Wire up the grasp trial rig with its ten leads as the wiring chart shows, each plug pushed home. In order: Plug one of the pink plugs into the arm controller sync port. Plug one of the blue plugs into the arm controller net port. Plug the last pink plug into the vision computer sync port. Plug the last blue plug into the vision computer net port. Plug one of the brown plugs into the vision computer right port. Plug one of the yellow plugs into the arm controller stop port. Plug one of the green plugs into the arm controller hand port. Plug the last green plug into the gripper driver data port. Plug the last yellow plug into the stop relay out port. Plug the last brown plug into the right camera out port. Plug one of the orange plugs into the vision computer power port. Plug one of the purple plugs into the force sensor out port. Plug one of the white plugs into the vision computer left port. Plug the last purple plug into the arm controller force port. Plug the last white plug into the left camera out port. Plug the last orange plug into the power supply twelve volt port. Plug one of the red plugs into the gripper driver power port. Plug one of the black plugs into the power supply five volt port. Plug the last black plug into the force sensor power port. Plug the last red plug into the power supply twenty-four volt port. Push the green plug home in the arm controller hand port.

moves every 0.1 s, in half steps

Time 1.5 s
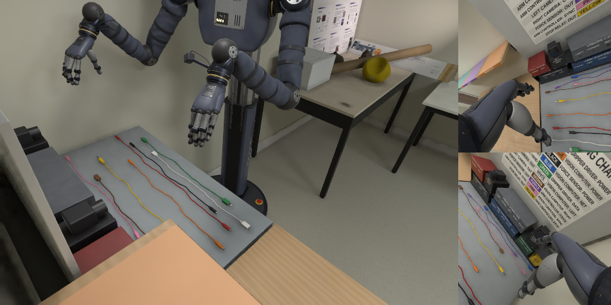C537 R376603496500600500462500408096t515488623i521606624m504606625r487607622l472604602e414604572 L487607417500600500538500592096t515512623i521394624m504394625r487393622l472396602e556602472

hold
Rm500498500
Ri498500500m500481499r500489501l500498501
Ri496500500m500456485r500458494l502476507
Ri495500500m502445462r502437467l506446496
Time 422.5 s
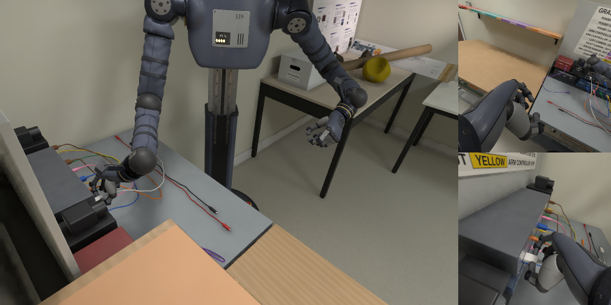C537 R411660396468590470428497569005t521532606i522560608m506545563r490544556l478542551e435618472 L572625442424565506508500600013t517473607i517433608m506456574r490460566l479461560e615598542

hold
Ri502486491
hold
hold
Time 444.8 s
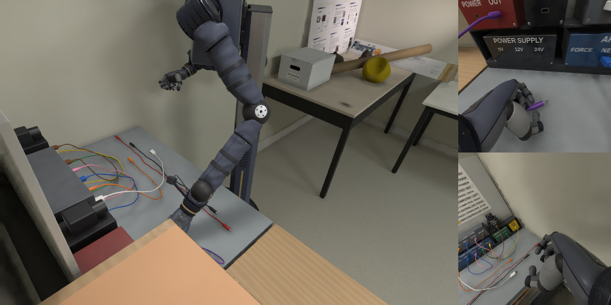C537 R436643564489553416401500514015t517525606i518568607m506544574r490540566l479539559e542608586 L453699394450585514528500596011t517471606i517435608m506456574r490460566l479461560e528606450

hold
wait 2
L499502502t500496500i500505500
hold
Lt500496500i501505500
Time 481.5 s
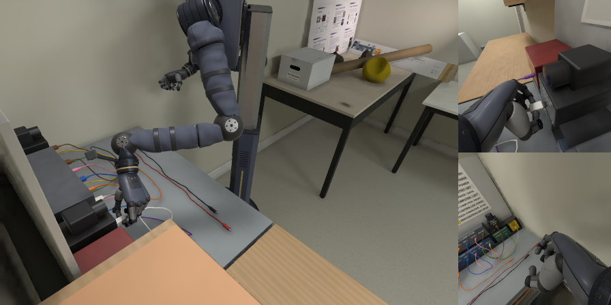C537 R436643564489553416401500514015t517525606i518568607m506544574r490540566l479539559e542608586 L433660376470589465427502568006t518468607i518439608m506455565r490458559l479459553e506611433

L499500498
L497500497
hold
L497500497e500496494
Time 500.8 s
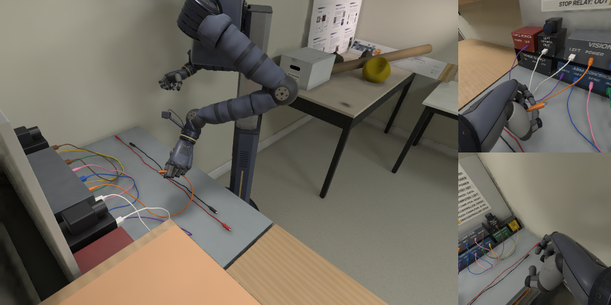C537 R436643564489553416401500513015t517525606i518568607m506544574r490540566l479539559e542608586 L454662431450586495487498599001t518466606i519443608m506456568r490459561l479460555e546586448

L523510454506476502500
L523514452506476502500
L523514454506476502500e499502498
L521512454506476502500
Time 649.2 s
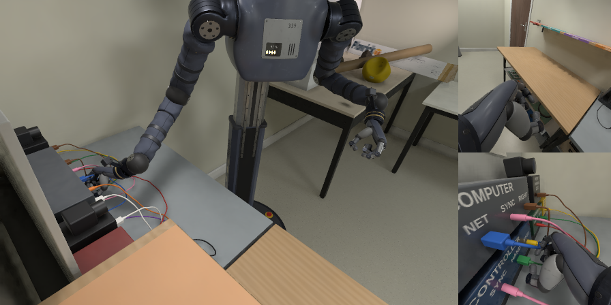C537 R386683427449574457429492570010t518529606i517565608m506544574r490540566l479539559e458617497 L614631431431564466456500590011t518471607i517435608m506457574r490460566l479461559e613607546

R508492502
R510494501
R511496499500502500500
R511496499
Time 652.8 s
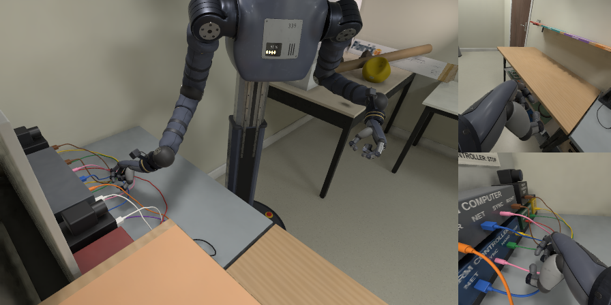C537 R408678431449574456429493570010t518529606i517565608m506544574r490540566l479539559e470617506 L614631431432564466456500590011t518471607i517435608m506457574r490460566l479461559e613607546

R510498503
R510498503
R510498503
R509498505
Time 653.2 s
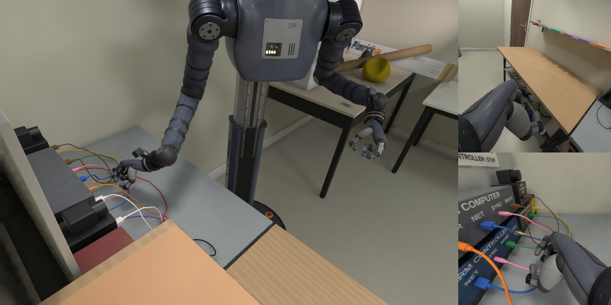C537 R410677432449574456429494570010t518529606i517565608m506544574r490540566l479539559e471616507 L614631432431564466456500590011t518471607i517435608m506457574r490460566l479461559e613607546

R509498505501500498500
R509498505
R511498505
R511498505
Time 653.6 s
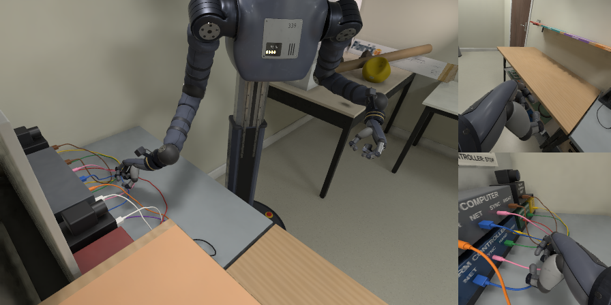C537 R412677433450575456429494570010t518529606i517565608m506544574r490540566l479539559e472616508 L614631431432564466456500590011t518471607i517435608m506457574r490460566l479461559e613607546

R510496503
R508498502
hold
hold
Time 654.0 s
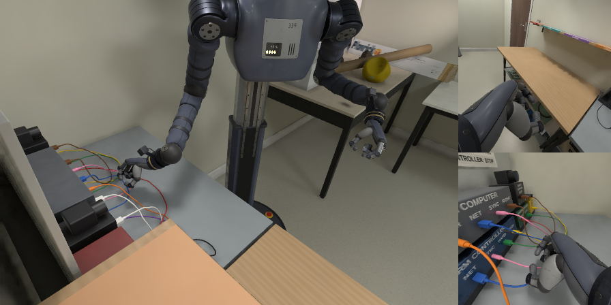C537 R414677433450575456429494570010t518529606i517565608m506544574r490540566l479539559e473616509 L614631431432564466456500590011t518471607i517435608m506457574r490460566l479461559e613607546

R500500500
hold
R504496501
R511490505
R521484508499498498500
R530478512499496498500
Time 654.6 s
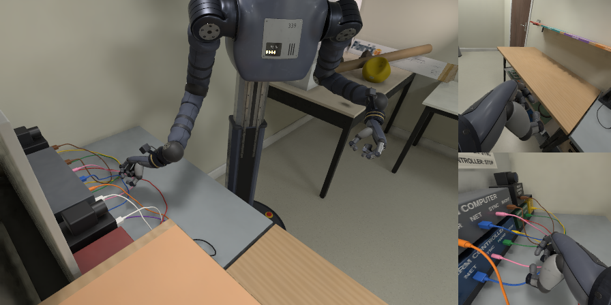C537 R416675434451575455429495570010t518529606i517565608m506544574r490540566l479539559e475615511 L614631431432564466456500590011t518471607i517435608m506457574r490460566l479461559e613607546

R537470516501494498500e509482536
R547462517501492496500
R552458516502490494500t500498500i500502499e500470544
R555456513502488494500e491468541
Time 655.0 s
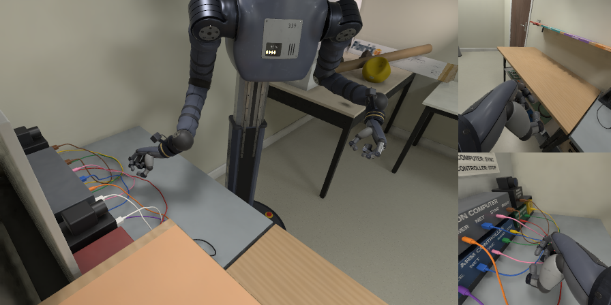C537 R426667438456577453425496566010t518529606i517565608m506544574r490540566l479539559e477610519 L614631432432564466456500590011t518471607i517435608m506457574r490460566l479461559e613607546

R554456508504484495500t499495500i499505499e486470538
R553454504504482495500i499504500e483472533
R552452500504480495500t499494500i499506500e464472525
R552452498505480495500e442472515
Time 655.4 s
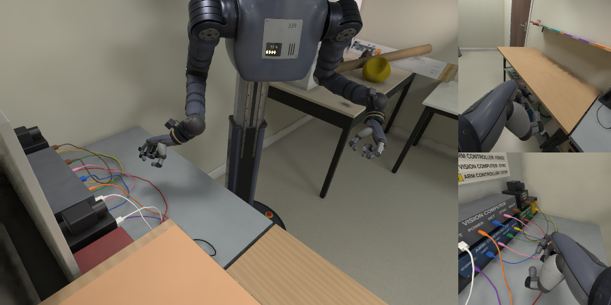C537 R439657439465579450417498555018t517524606i517570607m506544574r490540566l479539559e472604527 L614631432431564466456500590011t518471607i517435608m506457574r490460566l479461559e613607546

R552452498505480495500t499494500i499506500e440474506
R553454496505478495500e444480499
R551460495505480495500t499495501i499505500e452488493
R545464496505484495500t500497501
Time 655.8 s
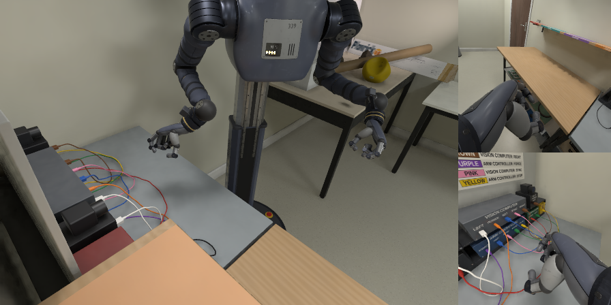C537 R451647438476583449409499542028t516517607i516577607m506544574r490540566l479539559e460599527 L614631432431564466456500590011t518471607i517435608m506457574r490460566l479461559e613607546

R536470497505486495500t500497502i500503502
R527478499503490497500t500498501
R516488500501494498500i500501501
R506496500
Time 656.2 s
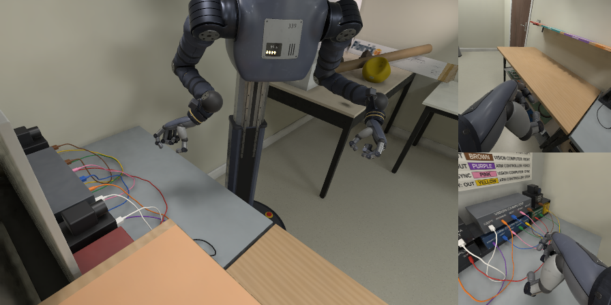C537 R457642438482585450406500535032t516515608i516580609m506544574r490540566l479539559e459599527 L614631432431564466456500590011t518471607i517435608m506457574r490460566l479461559e613607546

R500498500
hold
hold
hold
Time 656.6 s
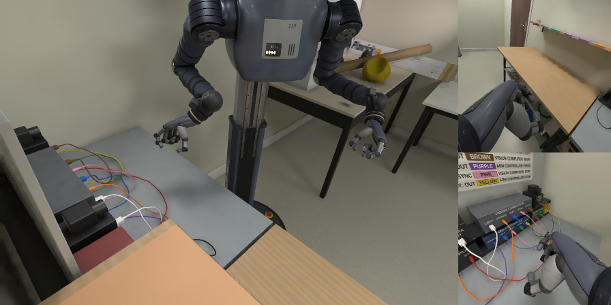C537 R457641438482585450406500534032t516514608i516580609m506544574r490540566l479539559e459599527 L614631431432564466456500590011t518471607i517435608m506457574r490460566l479461559e613607546

hold
hold
hold
hold
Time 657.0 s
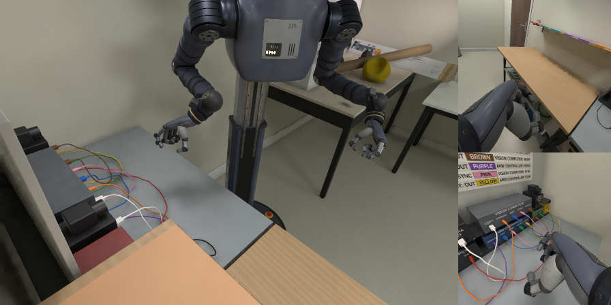C537 R457642438482584450406500534032t516514608i516580609m506544574r490540566l479539559e459599527 L614631432432564466456500590011t518471607i517435608m506457574r490460566l479461559e613607546

done
